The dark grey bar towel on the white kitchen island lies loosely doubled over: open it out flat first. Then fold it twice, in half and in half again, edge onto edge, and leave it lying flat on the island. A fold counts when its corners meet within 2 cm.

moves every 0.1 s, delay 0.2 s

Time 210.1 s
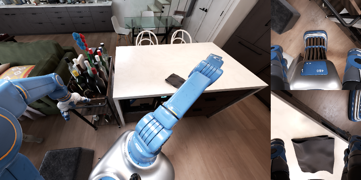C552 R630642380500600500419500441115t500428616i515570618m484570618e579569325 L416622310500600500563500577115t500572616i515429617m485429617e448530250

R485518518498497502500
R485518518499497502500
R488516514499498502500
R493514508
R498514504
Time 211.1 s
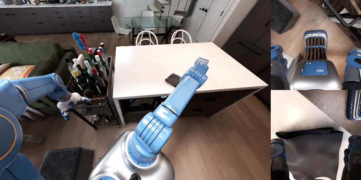C552 R622657390496600497422495438115t500428616i515570618m484570618e577585333 L416622310500600500563500577115t500572616i515429617m485429617e448530250

R502507502
R502507501
R502508501
R502506501
hold
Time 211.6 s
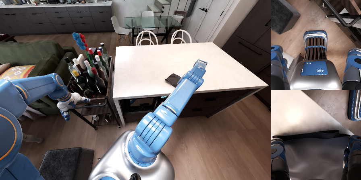C552 R623662391496600497422495438115t500428616i515570618m484570618e577592334 L416622310500600500563500577115t500572616i515429617m485429617e448530250

hold
hold
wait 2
R500501500
R500502500
R500502500
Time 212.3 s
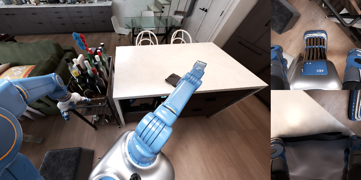C552 R624664392497600497422495438115t500428616i515570618m484570618e577595335 L416622310500600500563500577115t500572616i515429617m485429617e448530250

R500502499
R500502499
hold
hold
R500493500
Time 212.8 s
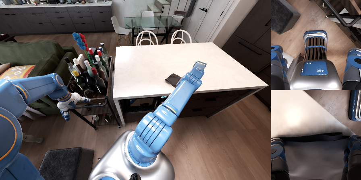C552 R624664392497600497422496438115t500428615i515570618m484570618e577595335 L416622310500600500563500577115t500572616i515429617m485429617e448530250

R500484499
R501472498
R502463494
R506462485500501500500
R509466477501502499500
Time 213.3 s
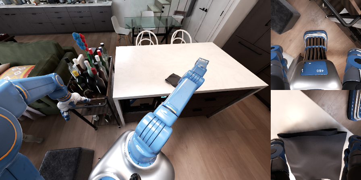C552 R624656391497600497422496438115t500428615i515570618m484570618e577590334 L416622310500600500563500577115t500572616i515429617m485429617e448530250

R510472475502502499500
R509476478501502499500
R507481483500502499500
R505486488500501499500
R503493493
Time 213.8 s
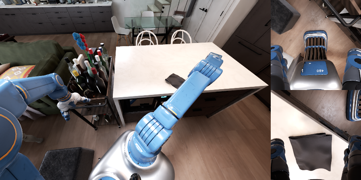C552 R628639380499600499420498441115t500428615i515570618m484570618e578568326 L416622310500600500563500577115t500572616i515429617m485429617e448530250

hold
hold
hold
R494501509501500499500
R487503519
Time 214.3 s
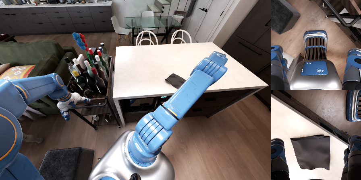C552 R630637377499600499419499441115t500428615i515570618m484570618e578564323 L416622310500600500563500577115t500572616i515429617m485429617e448530250

R481505529502498498500
R478506535502498497500
R475506538502498497500
R474506539502498497500
R474507540503498497500
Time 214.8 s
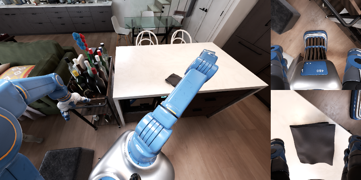C552 R621639391503600502421503439115t500428615i515570618m484570618e574567329 L416622310500600500563500577115t500572616i515429617m485429617e448530250

R474507540503497497500
R475506538502497497500
R478506535502498498500
R482506528502499498500
R487505519e485547514
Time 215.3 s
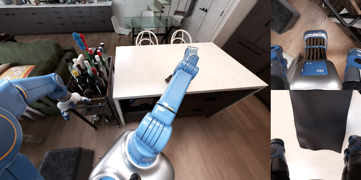C552 R606643412508600506424510436115t500428615i515570618m484570618e566578340 L416622310500600500563500577115t500572616i515429617m485429617e448530250

R493503509501499499500e489539510
R497502502e495519504
hold
hold
R501502503501500499500e505473495
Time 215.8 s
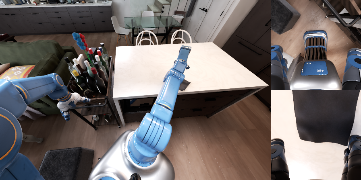C552 R601645419509599508425512435115t500428615i515570618m484570618e559597347 L416622310500600500563500577115t500572616i515429617m485429617e448530250

R499506502502500498500e507450490
R496506498503501497500e505454491
R495507497503501497500e502471493
R496507500503500497500
R496510501503500496500
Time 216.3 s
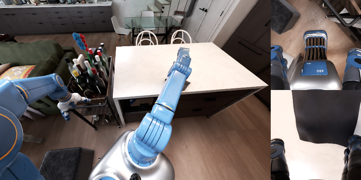C552 R600647419513599511425517436115t500428616i515570618m484570618e561583345 L416622310500600500563500577115t500572616i515429617m485429617e448529250

R496513499502500497500
R497511498
R497510498
R497509497
R497508497
